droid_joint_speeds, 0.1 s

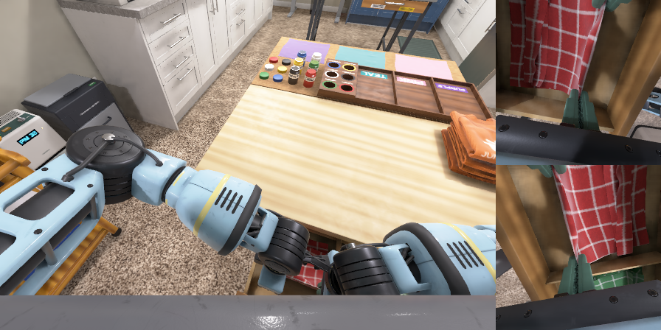R joints 86 48 -102 142 47 -86 28, 249 -176 721, 0 0 -100, 94 -35 0, 3. L joints 106 -1 -112 108 70 -74 4, 293 -60 720, 0 0 -100, -94 35 0, 3. Torso joints 378. Base. Head 0 53. Camera 199 0 1272, 61 0 -80, 0 -100 0

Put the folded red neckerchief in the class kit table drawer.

[-0.15, -0.05, -0.09, -0.11, -0.21, 0.07, 0.02, 0.99, -0.11, -0.02, -0.13, -0.03, -0.15, 0.08, 0.07, 0.95, 0.000, 0.000, 0.000, 0.00, 0.00, 0.00]
